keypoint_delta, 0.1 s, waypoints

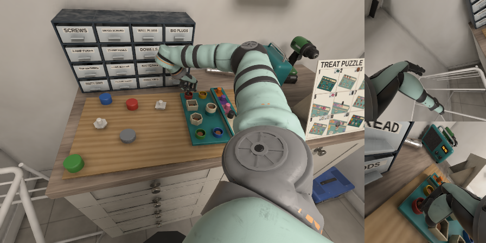R 59 442 610, 0 100 0, 97 0 23, 0, tips 17 37 67, 15 38 104, 5 36 63. L -469 121 31, 0 100 0, 78 0 -62, 81, tips 13 10 103, 18 -89 104, 3 -90 105. Base. Head -52 42. Camera 490, 5 72 70, 100 -8 0

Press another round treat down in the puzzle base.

R501486501t500500500i499502501m500499500 L500500500500500499500500499 B500500500 E501500
